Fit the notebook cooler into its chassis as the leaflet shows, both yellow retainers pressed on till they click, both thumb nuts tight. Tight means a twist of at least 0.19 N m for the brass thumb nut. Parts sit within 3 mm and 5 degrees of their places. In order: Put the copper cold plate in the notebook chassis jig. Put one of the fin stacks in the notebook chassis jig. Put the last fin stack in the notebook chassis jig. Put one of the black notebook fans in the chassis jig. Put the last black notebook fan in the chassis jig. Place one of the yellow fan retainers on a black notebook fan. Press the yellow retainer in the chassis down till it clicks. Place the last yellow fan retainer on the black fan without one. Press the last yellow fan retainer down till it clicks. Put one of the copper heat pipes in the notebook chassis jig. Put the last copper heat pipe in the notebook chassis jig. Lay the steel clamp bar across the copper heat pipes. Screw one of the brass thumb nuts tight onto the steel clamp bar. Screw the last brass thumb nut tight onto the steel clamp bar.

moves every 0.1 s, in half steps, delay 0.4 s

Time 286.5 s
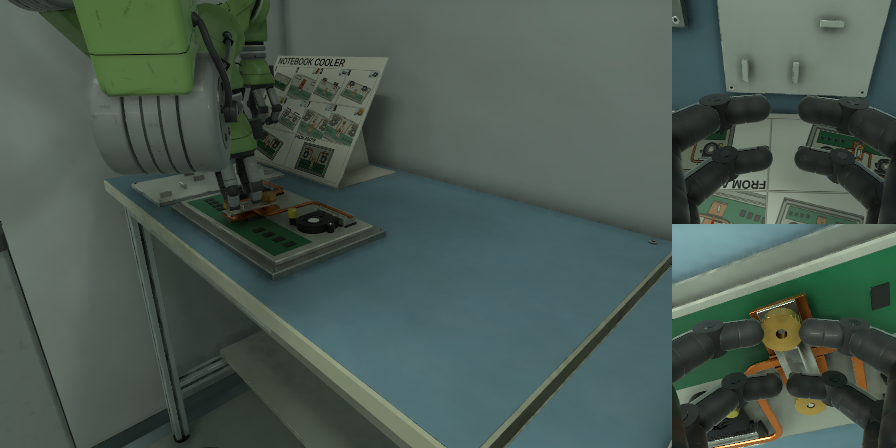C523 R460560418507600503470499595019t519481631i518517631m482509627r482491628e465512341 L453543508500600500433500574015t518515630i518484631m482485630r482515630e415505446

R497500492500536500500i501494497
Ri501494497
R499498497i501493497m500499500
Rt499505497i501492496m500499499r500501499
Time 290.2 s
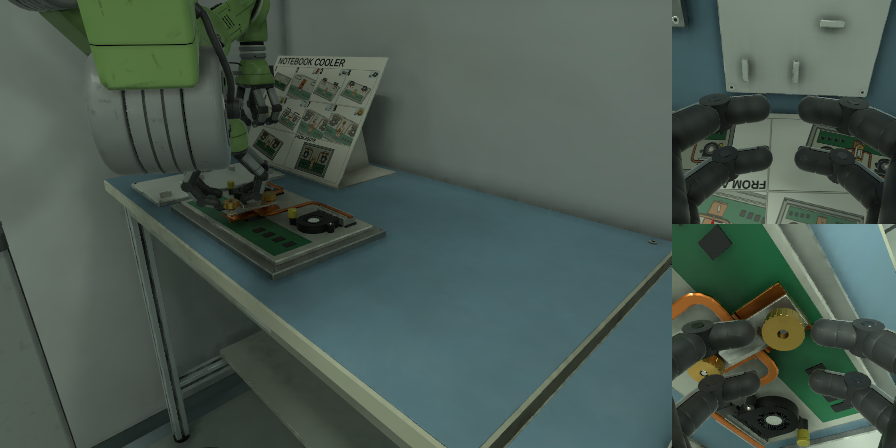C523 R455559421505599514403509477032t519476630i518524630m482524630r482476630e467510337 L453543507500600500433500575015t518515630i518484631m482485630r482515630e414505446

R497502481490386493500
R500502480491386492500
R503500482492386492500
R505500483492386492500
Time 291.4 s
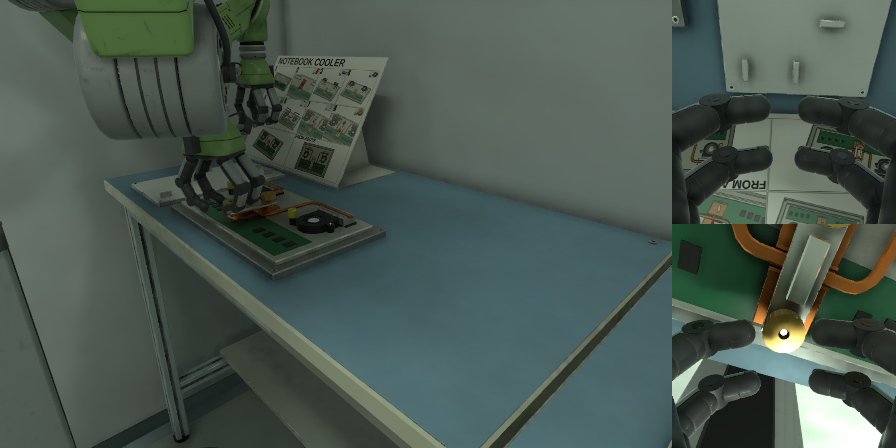C523 R455560412505600499594495465032t519476630i518524630m482524630r482476630e466503337 L453543507500600500433500575015t518515630i518484631m482485630r482515630e415505446

Ri500496500m500495500r500504500
Rt500497500i500496500m500495500r500504500
Ri500496500m500495500r500504500
Ri500501500m500495500r500504500
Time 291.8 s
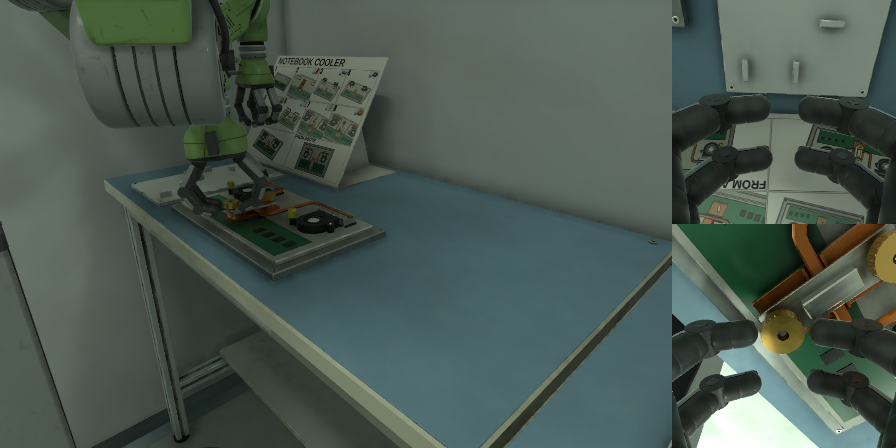C523 R457560412509600499598491515028t519479630i518522630m482522630r482477630e467501337 L453543507500600500433500575015t518515630i518484631m482485630r482515630e415505446

Rm500495500r500504500
Rm500495500r500504500
Rm500495500r500504500
Rm500495500r500504500
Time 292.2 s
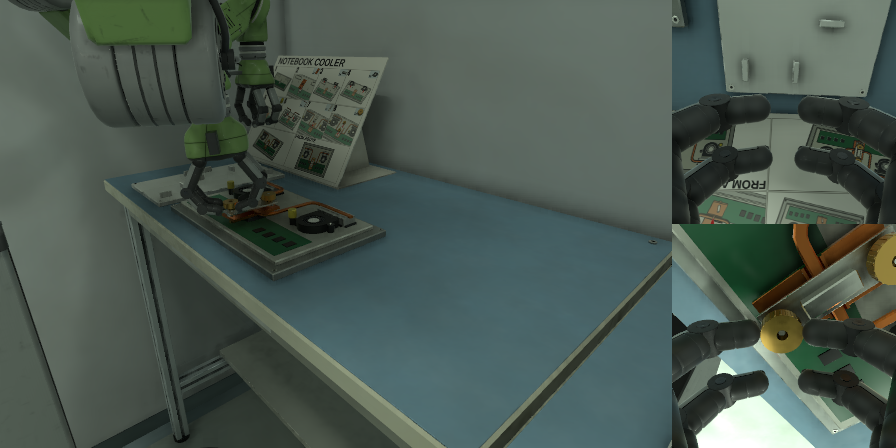C523 R457560412509600499598491516024t519478630i518518630m482516630r482482630e467501337 L453543508500600500433500575015t518515630i518484631m482485630r482515630e415505446

Rm500495500r500504500
Rm500495500r500504500
Rr500504500
Rr500504500
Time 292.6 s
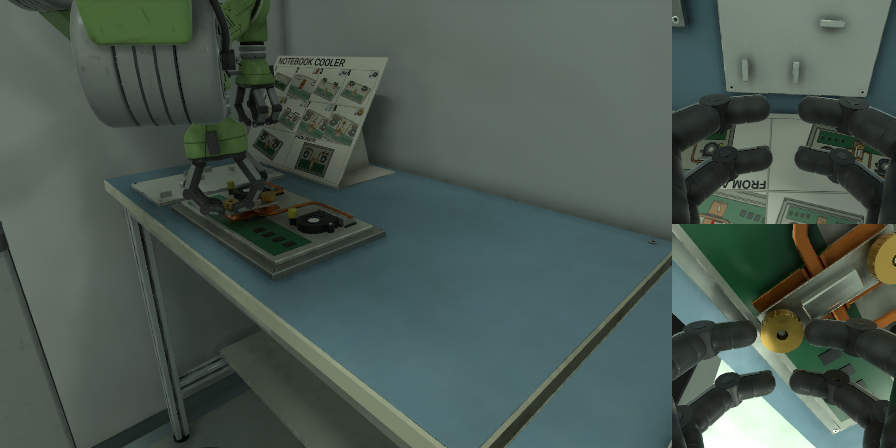C523 R457560412509600499598491516027t519477630i518520630m482510630r482487630e467501337 L453543507500600500433500575015t518515630i518484631m482485630r482515630e414505446

Rr500505500
R499500497t500506499i500497499m500497498r500503498
Rt500512496i500487494m500487491r500511492
Rt500506500i500497500m500499499r500503499
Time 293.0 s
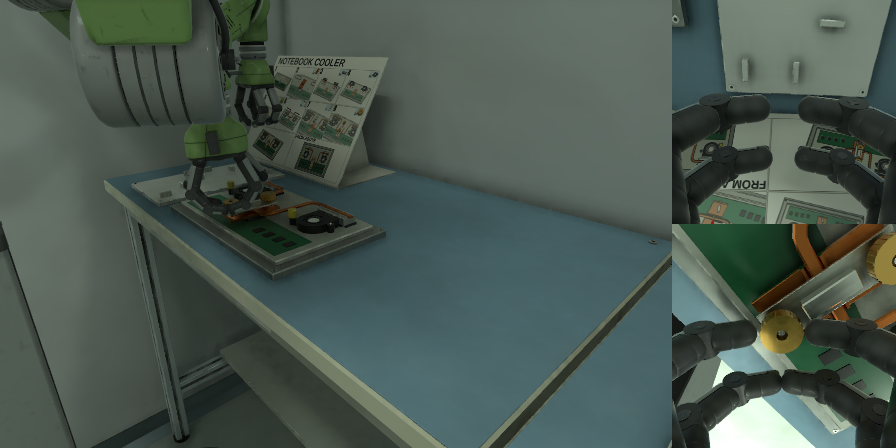C523 R457560412509600499598491516027t519477630i518520630m482505631r482492631e467501337 L453543508500600500433500575015t518515630i518484631m482485630r482515630e415505446

R498500499500504500500t500504499i500497499m500495497r500504498
R496500498502524501500t499510496i500488494m500487492r500513493
R492500499505550504500t500515491i500479487m500479484r500521485
R487500501508582506500t500516491i500477486m500478482r500522483
R486500503508606508500i500479488m500479484r500521485
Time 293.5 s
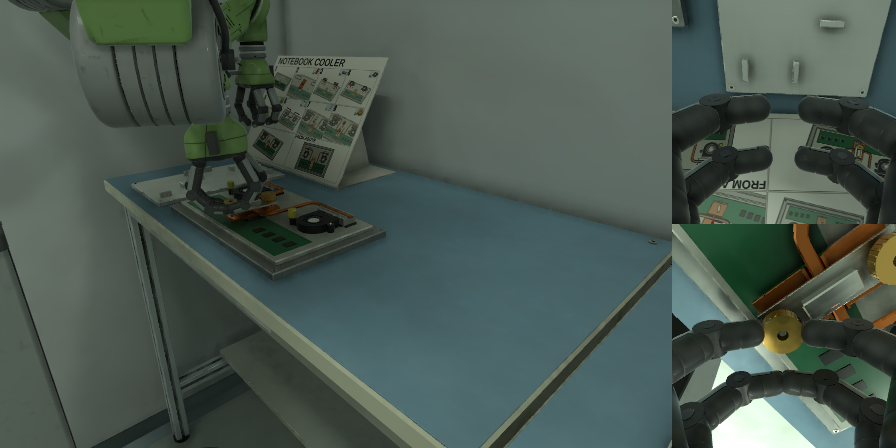C523 R457560412509600499598491515021t519482630i518518630m482505631r482493630e467501337 L453543508500600500433500574015t518515630i518484631m482485630r482515630e414505446

R484500506509618508500t499513494i500482492m500482488r500518489
R484500511509620508500t499515492i500480490m500480486r500520487
R488500512509618508500t500516490i500478488m500478483r500522484
R492500514509620508500t500517489i500477487m500477482r500523483
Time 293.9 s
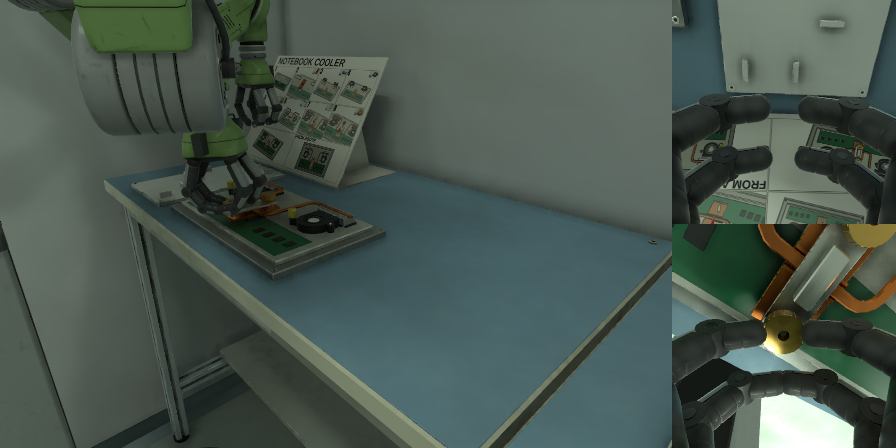C523 R455560412506600499595494470018t519483630i518517629m482504630r482494630e467503337 L453543507500600500433500575015t518515630i518484631m482485630r482515630e415505446

R495500517509620508500
R499500517511620509500
R504498517511620509500t500517488i500477488
R506498516511618509500
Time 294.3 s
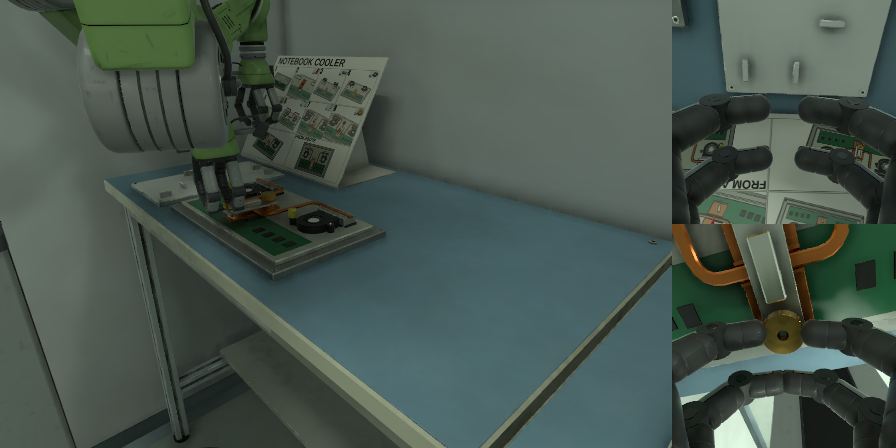C523 R452560415501600503538503407019t519483631i518518629m482504630r482494630e466506338 L453543507500600500433500575015t518515630i518484631m482485630r482515630e415505446

R509500515510620507500
R512500512510620507500
R516500509512618507500
R517500505512618507500
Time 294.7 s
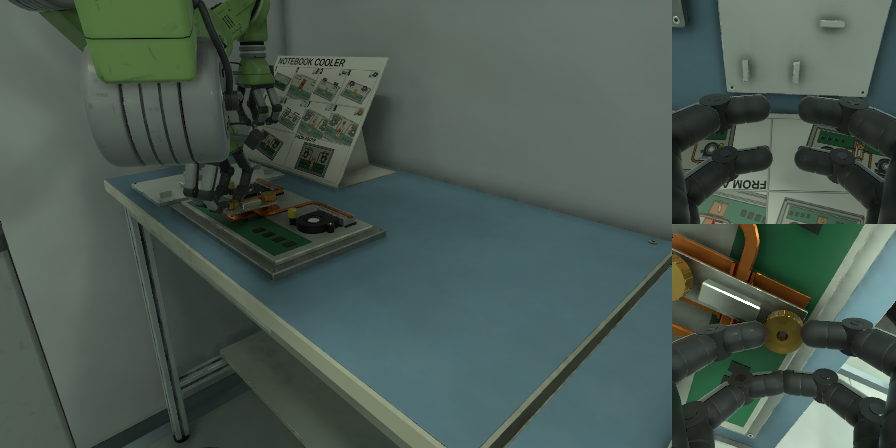C523 R452560419501600510452509413019t517483631i518518629m482504630r482494630e466509338 L453543507500600500433500575015t518515630i518484631m482485630r482515630e415505446

R519500502510620507500t502518488i499478489
R519500497510620507500
R517500492510620507500
R514500489508618506500
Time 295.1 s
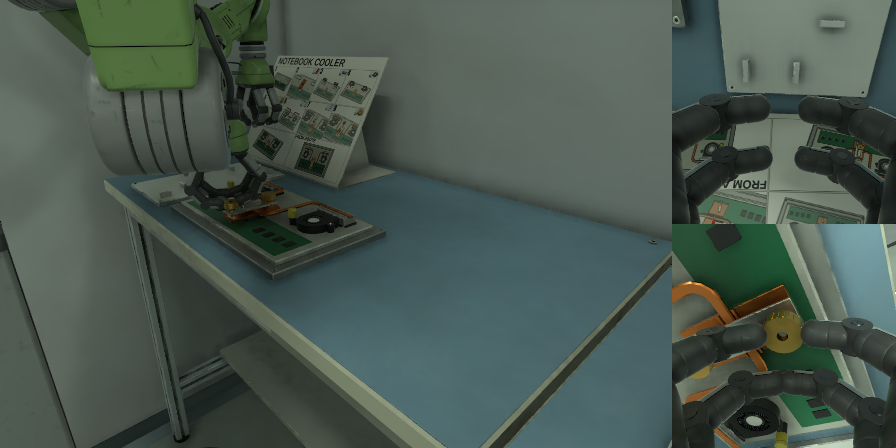C523 R455560421506599514402508483019t517483631i518518629m482504630r482494630e466511338 L453543507500600500433500575015t518515630i518484631m482485630r482515630e415505446

R511502485508618506500i499477488
R507502483510620507500
R503502482509622508500
R501502483508616508500
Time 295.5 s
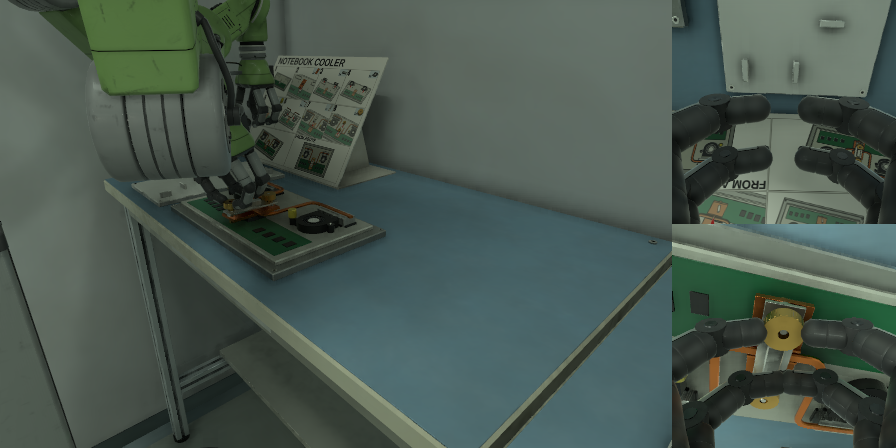C523 R459559420512598513424501565019t520483631i518518630m482504630r482494630e466512338 L453543507500600500433500574015t518515630i518484631m482485630r482515630e415505446

R497502488507594505500
R497502492506570502500t499513492i499481490m500482487r500518488
R497502497504538502500t500505497i500493497m500493496r500507496
R500502500502514501500t500499500i500500501m500500501r500500501
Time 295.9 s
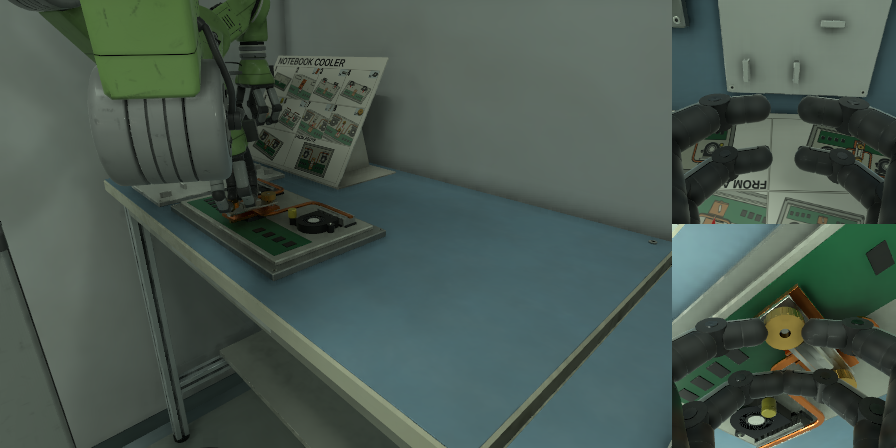C523 R461559416515599507502493600019t520484630i518518630m482504630r482494630e466513338 L453543507500600500433500575015t518515630i518484631m482485630r482515630e415505446

R500502500t500499500i500501500m500501500r500499500
Rt500499500i500502500m500501500r500499500
Rt500499500i500503500m500502499r500498499
Rt500495500i500506500m500506499r500494499
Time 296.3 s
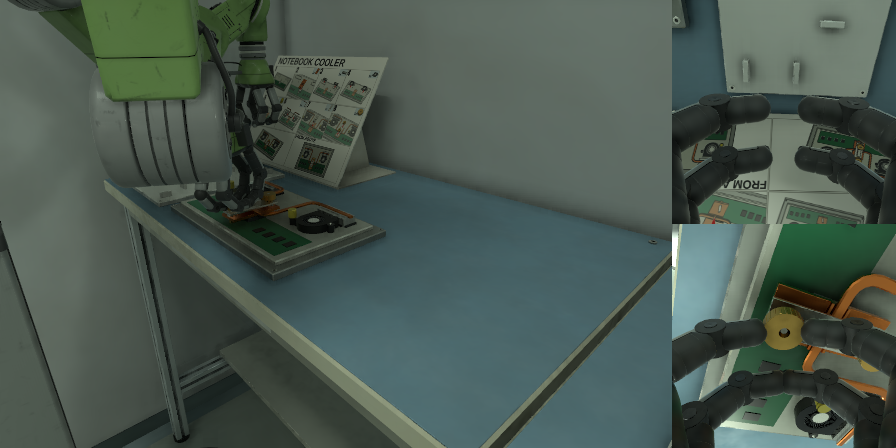C523 R460559414515599503543491590019t519483630i518518631m482505631r482494630e466513339 L453543507500600500433500575015t518515630i518484631m482485630r482515630e415505446

Rt500490500i500509500m500516499r500485500
Rt499490500i500506500m500516500r500486500
Rt499497500i500502500
Rt499503500i500498500r500495500
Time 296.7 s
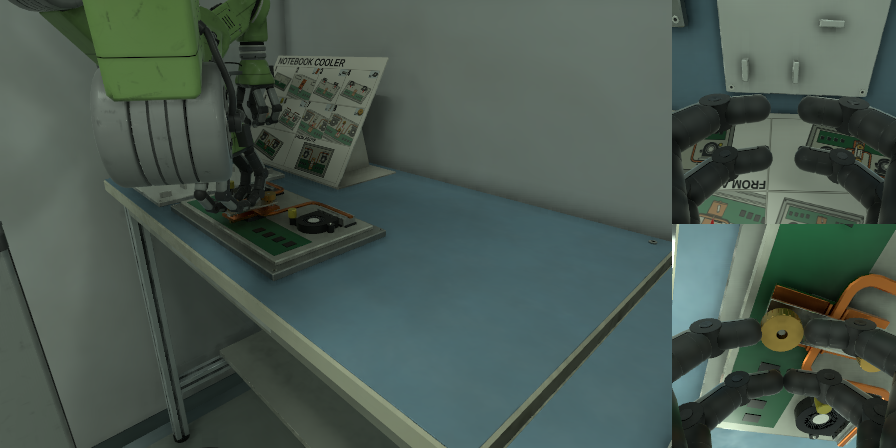C523 R461560415515599503544491589024t520480631i518520631m482507631r482491631e466513339 L453543508500600500433500574015t518515630i518484631m482485630r482515630e415505446

Rt500505500i500497500
hold
hold
R500500500500496500500
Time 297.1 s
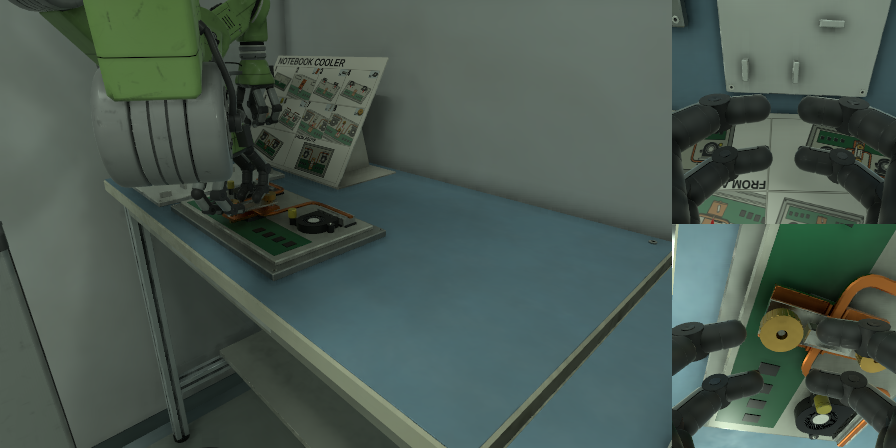C523 R461560415515599503544491589039t519472631i518527631m482522631r482478630e466513339 L453543508500600500433500574015t518515630i518484631m482485630r482515630e414505446

R501498503499476497500
R502496505497452497500
R500496509493420495500
R499496513492394492500
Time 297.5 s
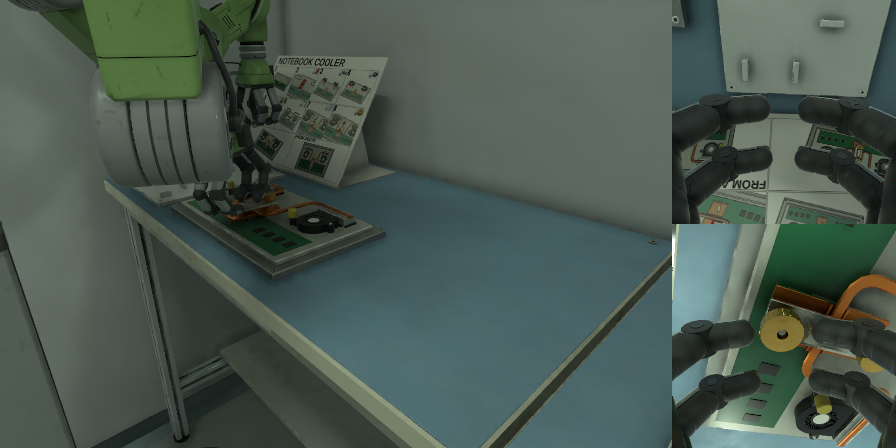C523 R461560415515599503544491589033t519476631i518524631m482524631r482476631e466513339 L453543507500600500433500574015t518515630i518484631m482485630r482515630e414505446

R495496515491384492500
R494498515491380492500
R490500513491380492500
R486500511492380492500
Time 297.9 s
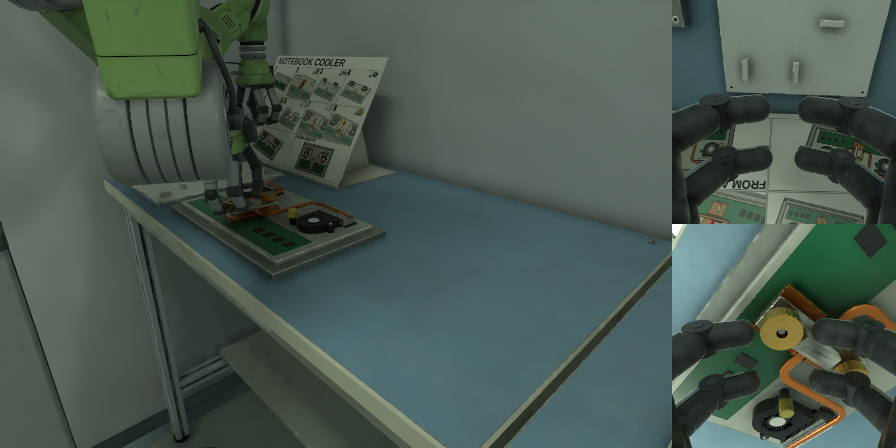C523 R461559417515599507500493600032t519476631i518524631m482524631r482476631e466513339 L453543508500600500433500575015t518515630i518484631m482485630r482515630e414505446

R484500506492382492500
R483500504491380492500
R481500498491382492500
R480500496492380494500
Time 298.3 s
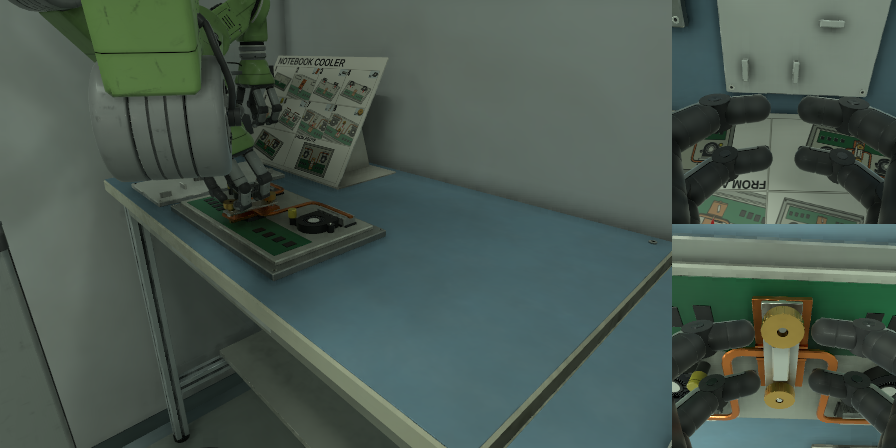C523 R459559420513598512423502563032t519476631i518524631m482524631r482476631e466512338 L453543508500600500433500575015t518515630i518484631m482485630r482515630e414505446

R482500490490380493500
R485500489491382492500e501484498 Le500502500
R487502485492380492500
R492502483492380492500
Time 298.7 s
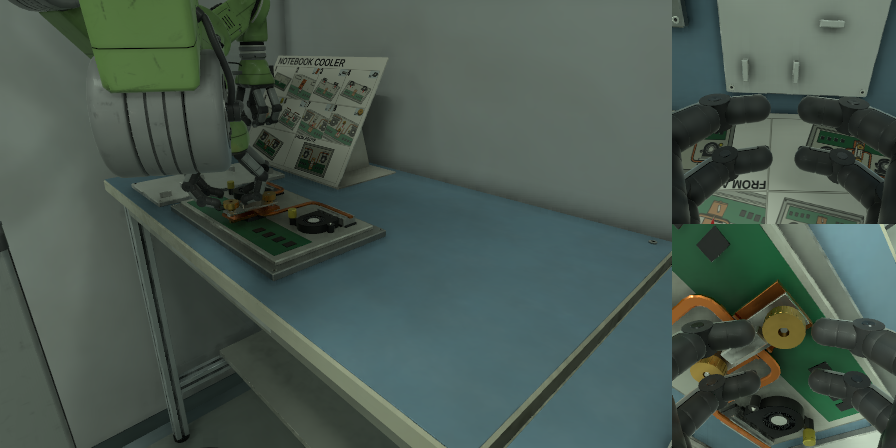C523 R455559421506599514402509480032t519476631i518524631m482524631r482476631e466511338 L453543507500600500433500575015t518515630i518484631m482485630r482515630e414505446

R495502481491380492500
R497500481491382492500
R502500479491382492500
R506500481492382492500
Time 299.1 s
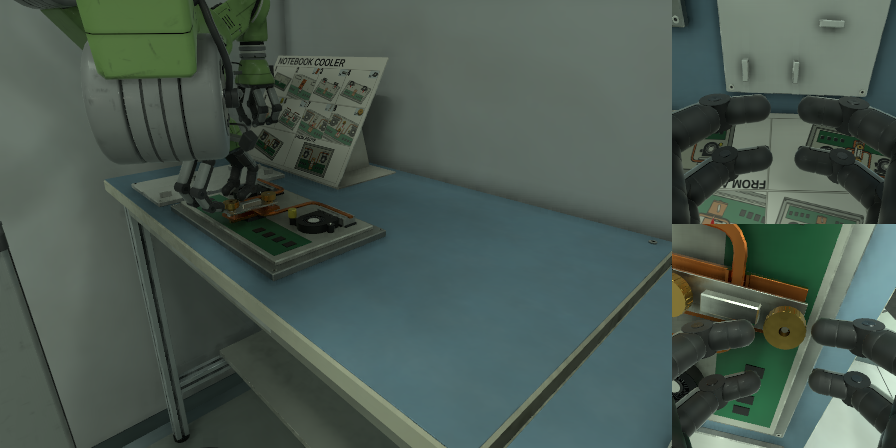C523 R452560419500599510455509411032t519476631i518524631m482524631r482476631e466508338 L453543508500600500433500574015t518515630i518484631m482485630r482515630e415505446

R507500483492380492500
R511498485491380492500
R516498489491380492500
R517498492491384492500
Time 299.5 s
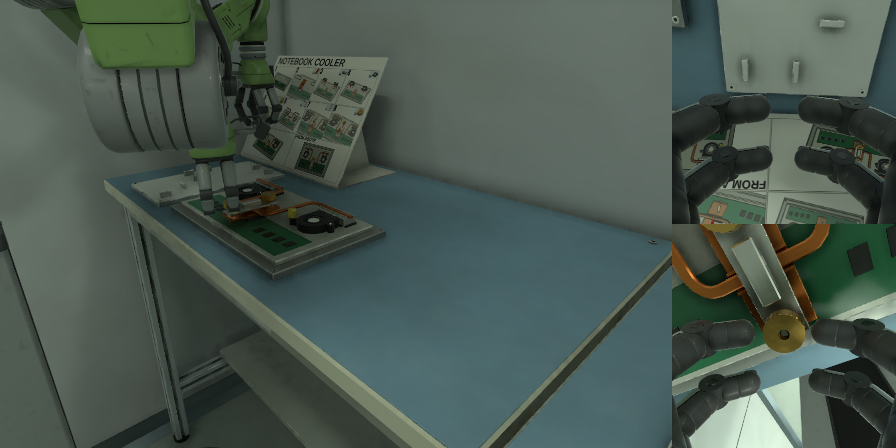C523 R452560415501600503540503408032t519476631i518524631m482524631r482476631e466506338 L453543508500600500433500574015t518515630i518484631m482485630r482515630e415505446

R513500495492406492500
R508502497495432496500t500502500i500497500m500497500r500503500
R505502498496462498500t500505500i500495500m500495500r500505500
Ri500495500m500495500
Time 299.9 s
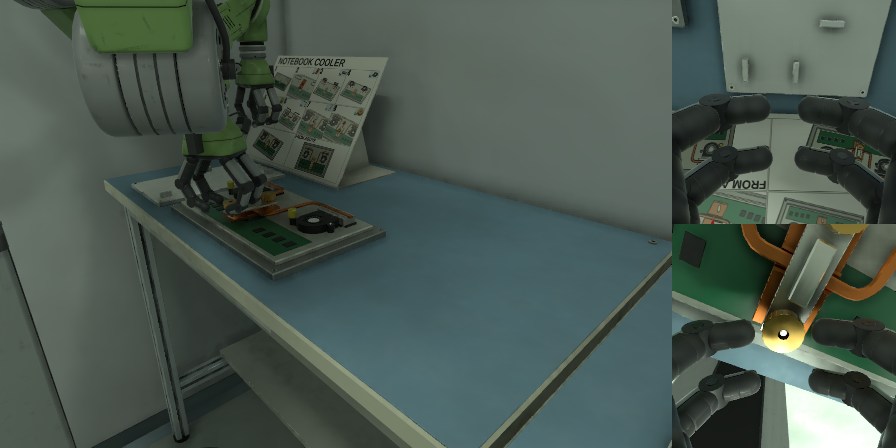C523 R455560412505600499596494473032t519476631i518524631m482524631r482476631e466503337 L453543507500600500433500574015t518515630i518484631m482485630r482515630e415505446

Rt500504500i500500499m500495500r500505500
Rt500498500m500495500r500505500
Rm500495500r500505500
Rm500495500r500505500
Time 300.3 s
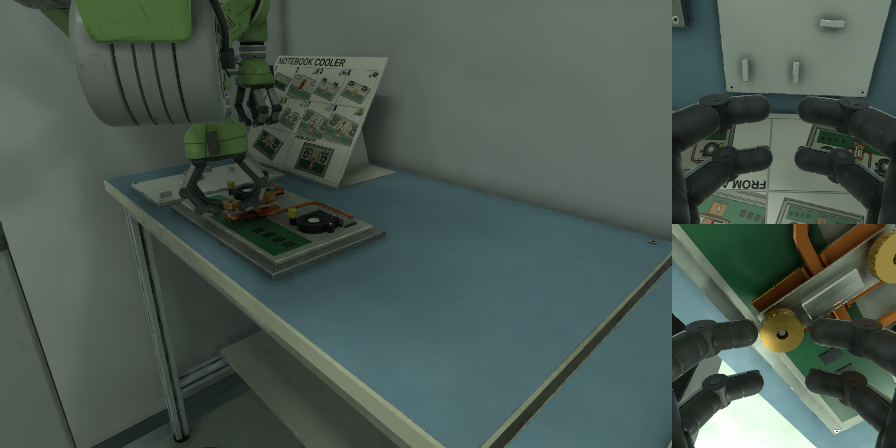C523 R457560412509600498598492516028t519479631i518523631m482521631r482479631e466501337 L453543507500600500433500575015t518515630i518484631m482485630r482515630e415505446

Rm500495500r500505500
Rm500495500r500505500
Rm500495500r500505500
Rm500495500r500505500
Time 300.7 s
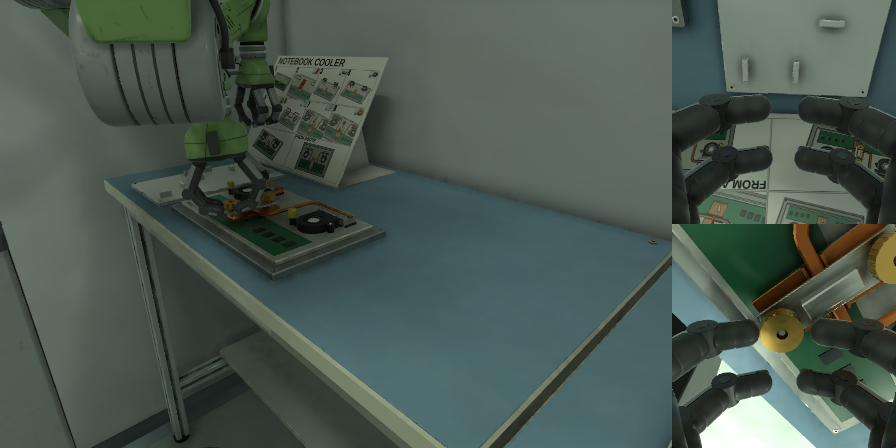C523 R457560412509600498598492516030t519478631i518523631m482515631r482485631e466501337 L453543507500600500433500575015t518515630i518484631m482485630r482515630e415505446

Rm500495500r500505500
Rm500495500r500505500
Rt500507498i500493498m500494496r500505497
Rt500505500i500498500m500497499r500503499
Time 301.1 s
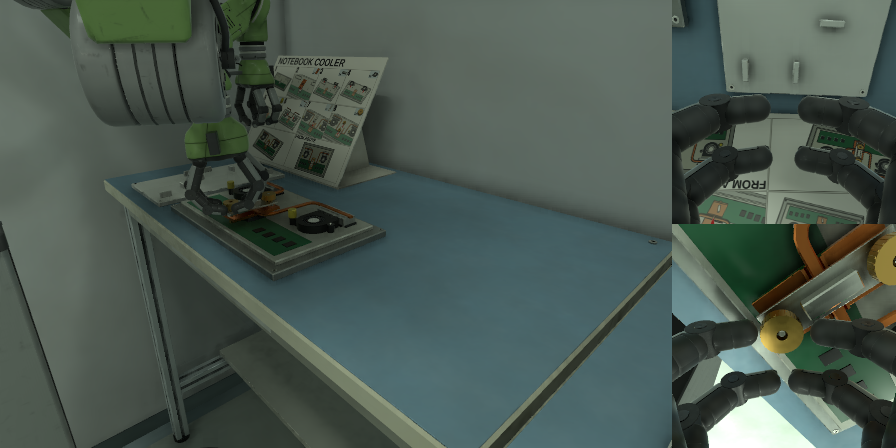C523 R457560412509600498598492515030t519478631i518523630m482509631r482490631e466501338 L453543508500600500433500575015t518515630i518484631m482485630r482515630e415505446

Rt500508500i500496500m500498499
Rt500501500i500496501
hold
Rt500507497i500493497m500492495r500508495
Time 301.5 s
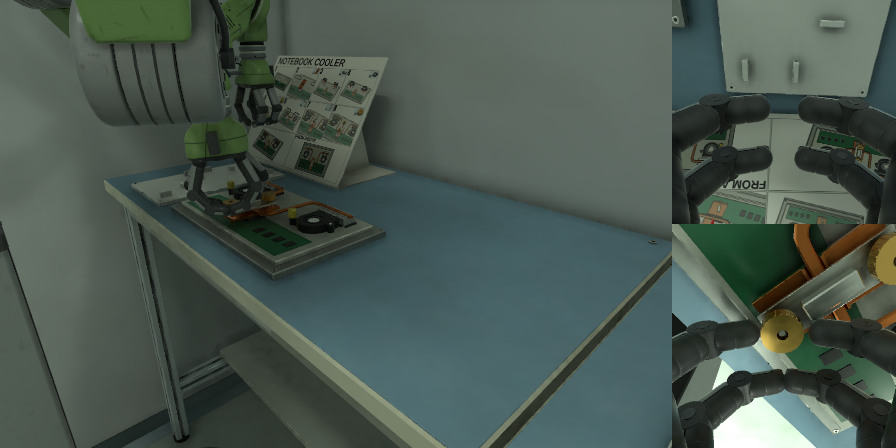C523 R457560412509600498598492515024t519481630i518521630m482506631r482494631e466501337 L453543507500600500433500574015t518515630i518484631m482485630r482515630e415505446

Rt500514493i500485491m500483488r500516488
Rt500519489i500478485m500476481r500523481
Ri500479487r500523482
Rt499518489i500478487r500523483
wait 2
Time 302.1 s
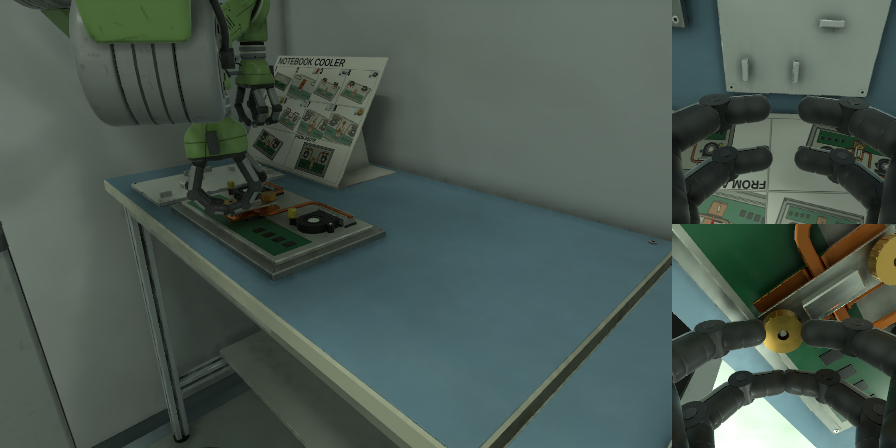C523 R457560412509600498598492516019t519483631i518518629m482505630r482495630e466501338 L453543508500600500433500574015t518515630i518484631m482485630r482515630e415505446

hold
hold
hold
hold
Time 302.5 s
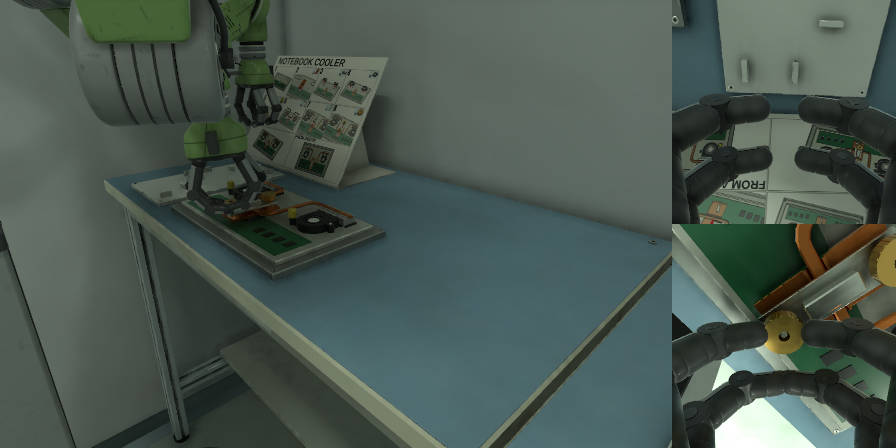C523 R457560412509600498598491516018t518484631i518518629m482505630r482495630e466501338 L453543508500600500433500574015t518515630i518484631m482485630r482515630e415505446

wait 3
R500500496502504501500
R497500497504524502500
R493500495505550504500
R490500498506582507500
R485500500508608508500
R485500504509620508500
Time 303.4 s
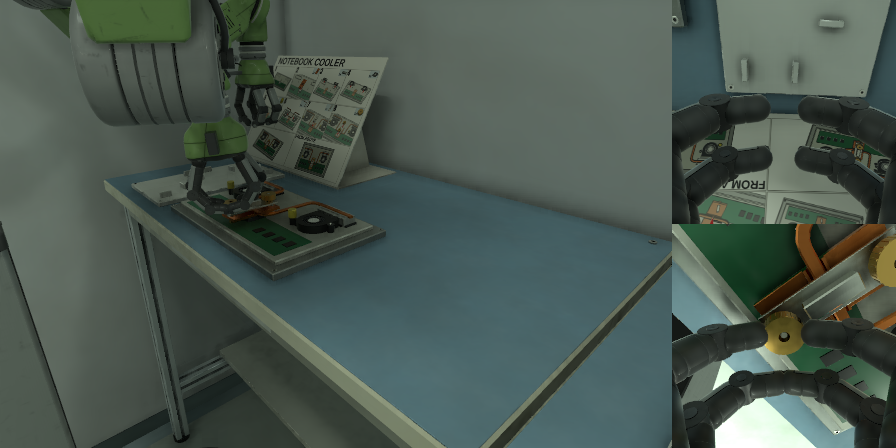C523 R457560412509600499599491515018t517484631i518518629m482505630r482495630e467501337 L453543508500600500433500574015t518515630i518484631m482485630r482515630e415505446

R486500507509620508500
R489500510509620508500t501518488i499478488
R490498513511620509500
R494498515511618509500i499478489
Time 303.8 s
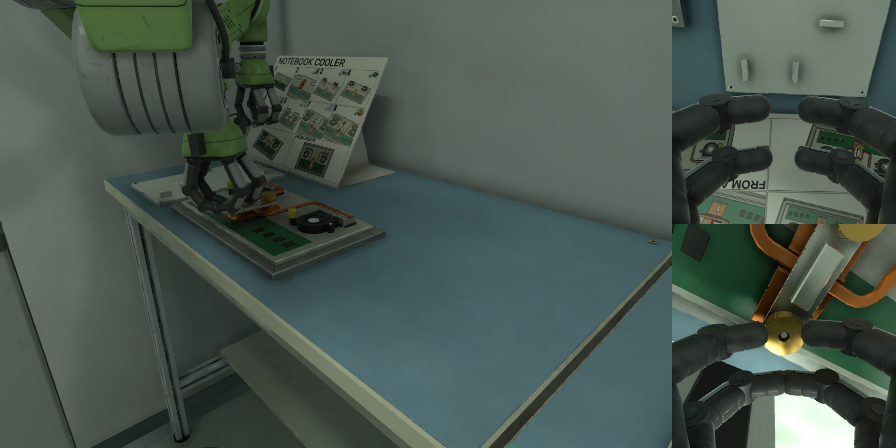C523 R455560413505600499592495460018t517484631i518518629m482505630r482495630e466503338 L453543508500600500433500575015t518515630i518484631m482485630r482515630e415505446

R497498516511620509500t501519487i499478489
R502500516511620509500i499478488
R506500516511620509500i499478489
R510500513511618509500i499478489
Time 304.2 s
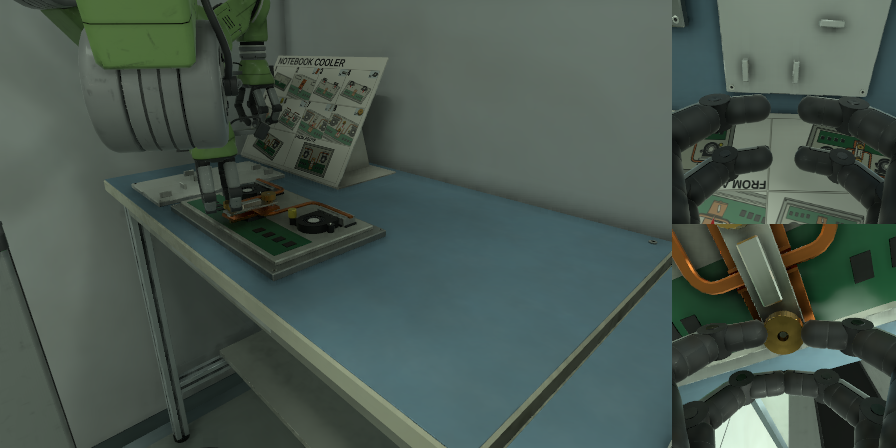C523 R452560415501600504527504404019t518483632i518518629m482505630r482495630e466506338 L453543507500600500433500575015t518515630i518484631m482485630r482515630e415505446

R512500512510618507500i499478489
R516500509510620507500
R517500505510620507500
R517500501510620507500
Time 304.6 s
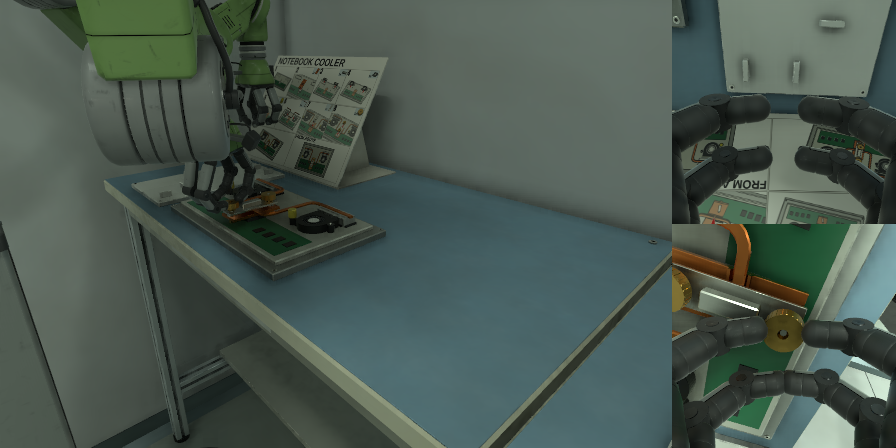C523 R453560419501599511442509419019t520483632i518518629m482505630r482495630e466509338 L453543507500600500433500575015t518515630i518484631m482485630r482515630e415505446

R517500496511620505500
R516500494511620505500
R515500491510620507500
R512500488508618506500
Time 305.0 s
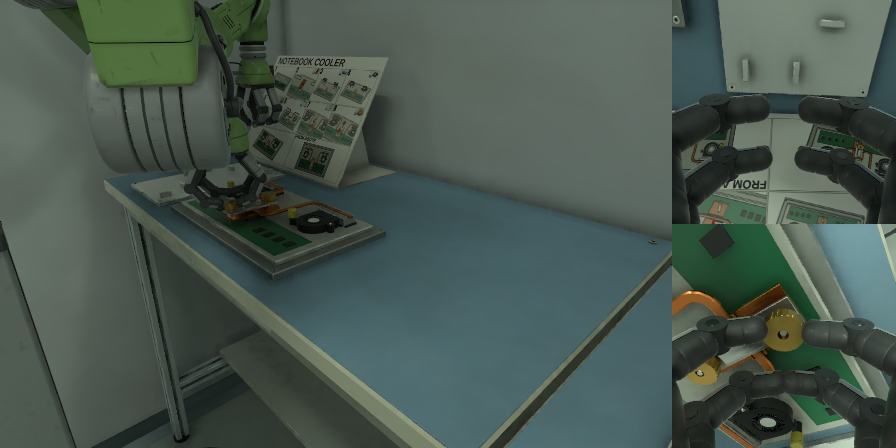C523 R456560421506599514400507494019t520484632i518518629m482505630r482495630e466510338 L453543507500600500433500575015t518515630i518484631m482485630r482515630e415505446

R508502486508618506500
R505502485510620507500
R502502486510616507500
R500502489508596506500
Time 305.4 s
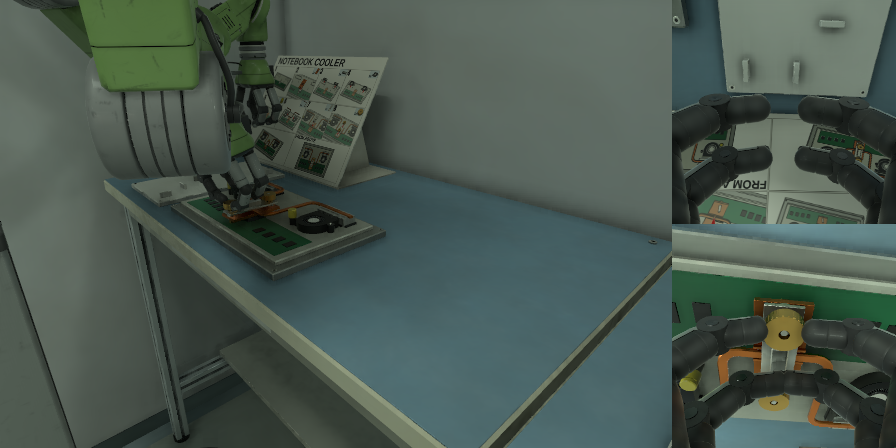C523 R460559419513598512432500574019t520484631i518518630m482505630r482495630e466511338 L453543507500600500433500575015t518515630i518484631m482485630r482515630e415505446

R499502493505570504500t499514491i500482491m500482488r500518488
R501502498504538502500t499505497i500493497m500493496r500507496
Rt500499500i500500501m500500501r500500501
Rt500499500i500501500m500501500r500499500
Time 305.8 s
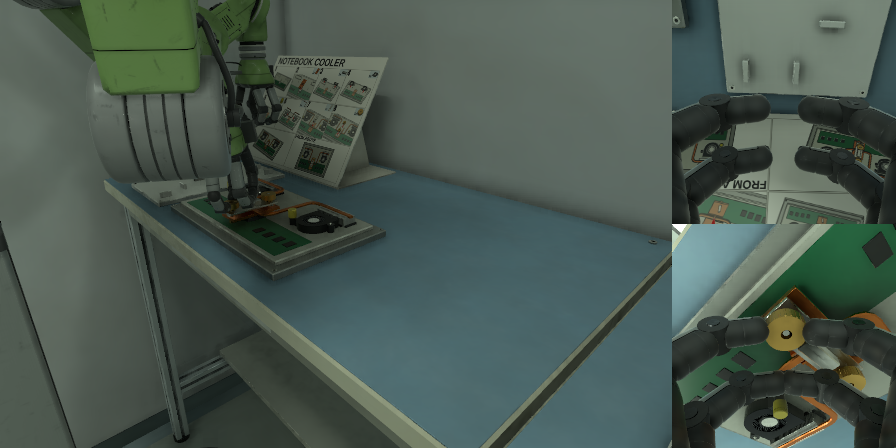C523 R461559416515599507502493600019t520484631i518519631m482505630r482495630e466512338 L453543507500600500433500575015t518515630i518484631m482485630r482515630e415505446

R503502499t500499499i500503500m500501499r500499499
Rt500499500i500503500m500502499r500498499
Rt500496500i500506500m500506499r500494499
Rt499490500i500509500m500516500r500484500
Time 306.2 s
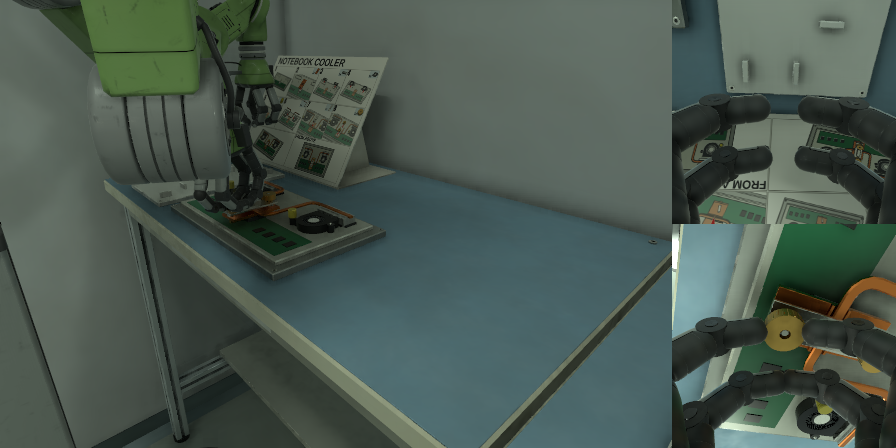C523 R460560414514599504544490589020t520483631i518518631m482505631r482494630e466513338 L453543507500600500433500574015t518515630i518484631m482485630r482515630e415505446

Rt499490500i500507500m500516500
Rt499496500i500504500
Rt499503500i500499500
Ri500497499
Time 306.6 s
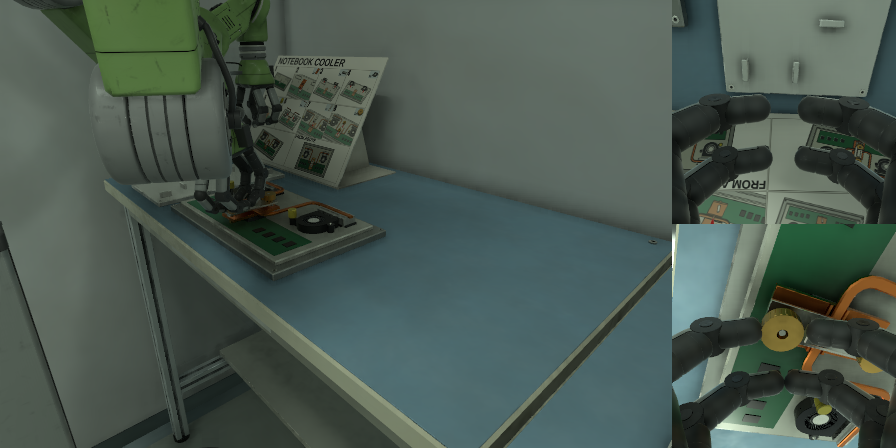C523 R461560415515599504543490590026t520480631i518522631m482508630r482491630e466513338 L453543508500600500433500574015t518515630i518484631m482485630r482515630e415505446

Ri500496500
hold
R498498499500498500500
R501496503498478499500
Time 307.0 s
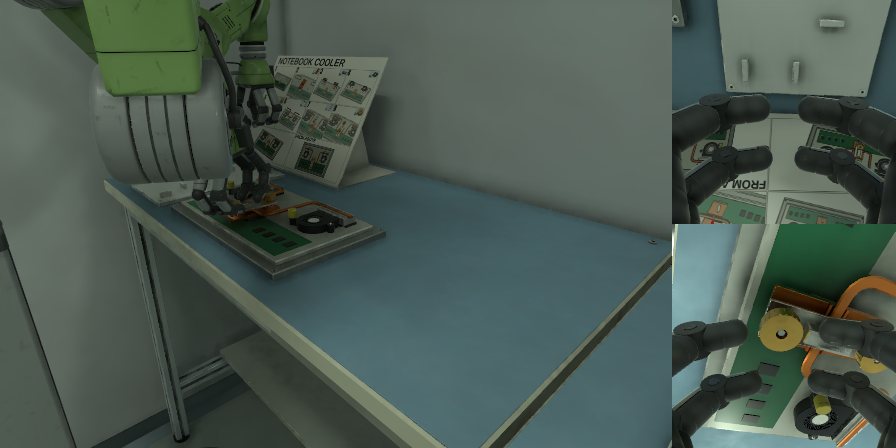C523 R461560415515599504543490590040t519473631i518528631m482524630r482477630e466513338 L453543508500600500433500575015t518515630i518484631m482485630r482515630e415505446

R502496505495452496500
R500496509493418495500
R499496513492394492500
R498498514492384492500
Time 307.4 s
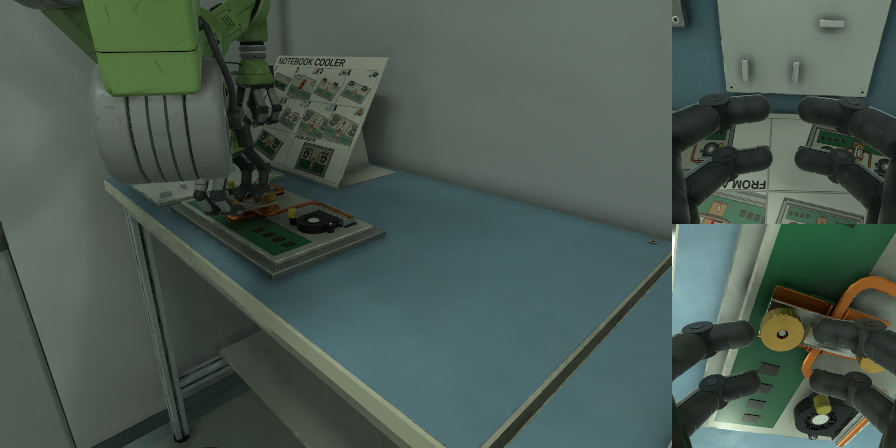C523 R461560415515599504543490590033t518476631i518525631m482524630r482476630e466513338 L453543507500600500433500574015t518515630i518484631m482485630r482515630e415505446

R494500515491382492500
R490500513491380492500
R486498511491380492500
R484498506492380492500
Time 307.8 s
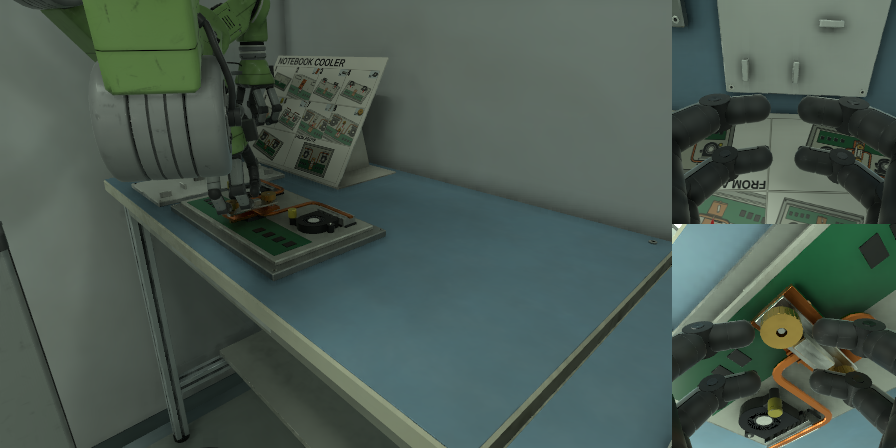C523 R461559417515599508489494599033t518476631i518524631m482524630r482476630e466512338 L453543508500600500433500575015t518515630i518484631m482485630r482515630e415505446

R481500503492380492500
R481502498492382492500
R482500497491380492500
R484500491491380492500
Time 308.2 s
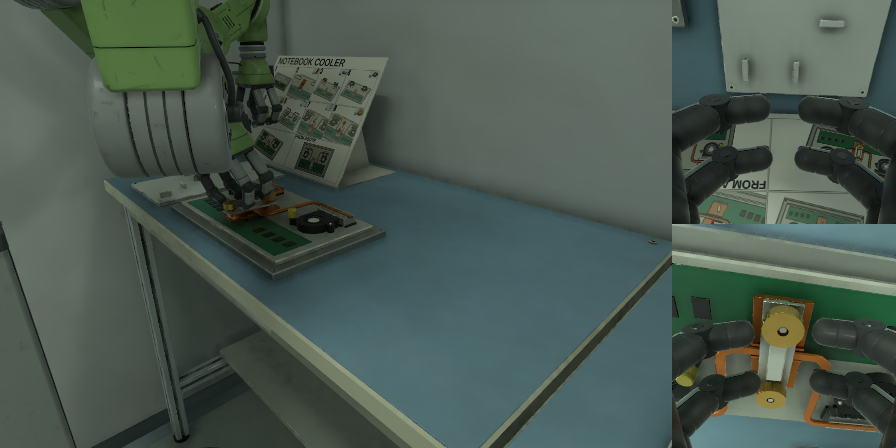C523 R459559421512598513416503555033t518476631i518524631m482524630r482476630e466511338 L453543507500600500433500574015t518515630i518484631m482485630r482515630e415505446

R485500489492382492500
R487502485491382492500
R490502483491380492500
R495500481491380492500
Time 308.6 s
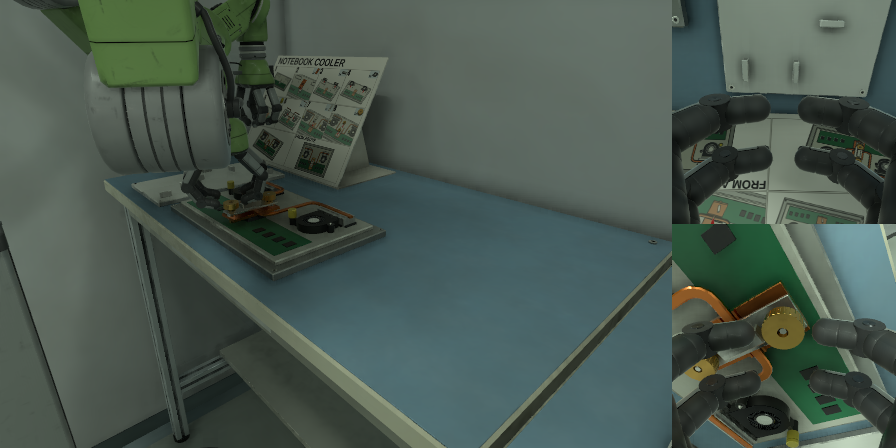C523 R455559421505599514405509469033t518476631i518524631m482524630r482476630e466510338 L453543507500600500433500574015t518515630i518484631m482485630r482515630e415505446

R498500480491380492500
R502500481492382492500
R504502480490382493500
R510500482491380492500
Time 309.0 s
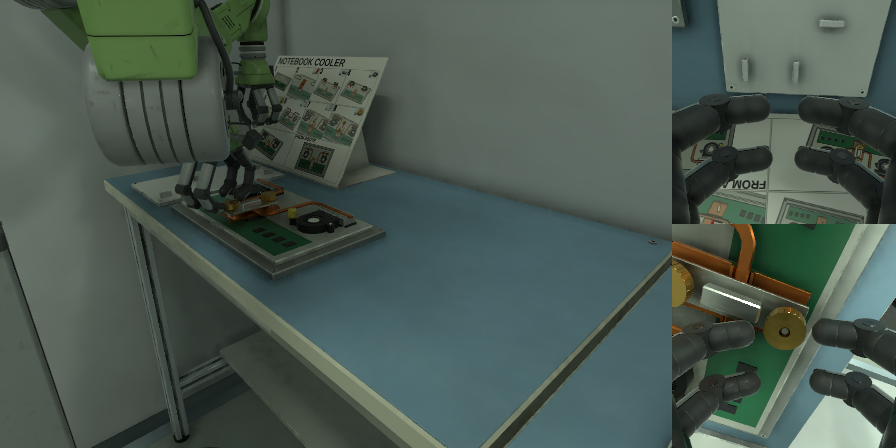C523 R452560418501600509465509407033t518476631i518524631m482524630r482476630e466508338 L453543508500600500433500574015t518515630i518484631m482485630r482515630e415505446

R512498488491380492500
R514498489491380492500
R517498492492384492500
R513500495493404495500
